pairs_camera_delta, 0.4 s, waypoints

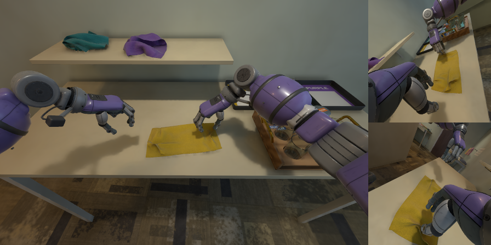R 93 18 589, -1 70 71, -99 7 -8, 39, tips 15 20 124, 24 74 125, 6 74 126, -10 40 66. L -202 12 493, 8 65 75, -79 50 -36, 40, tips 15 -19 125, 24 -74 126, 6 -75 125, -10 -40 66. Base. Head 0 46. Camera 1294, 0 -70 -72

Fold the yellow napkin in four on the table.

R: position x=-43 y=+0 z=-9 rotation rx=-0.1 ry=+0.4 rz=-0.4 grip=+8 thumb thumb_x=+0 thumb_y=-3 thumb_z=+0 index index_x=+0 index_y=+3 index_z=+0 middle middle_x=+0 middle_y=+3 middle_z=+0 ring ring_x=+0 ring_y=+1 ring_z=+0 | L: position x=+0 y=+0 z=+0 grip=+1 thumb thumb_x=+0 thumb_y=+0 thumb_z=+0 index index_x=+0 index_y=+0 index_z=+0 middle middle_x=+0 middle_y=-1 middle_z=+0 ring ring_x=+0 ring_y=+0 ring_z=+0 | base forward=+0 left=+0 turn_left=+0.0
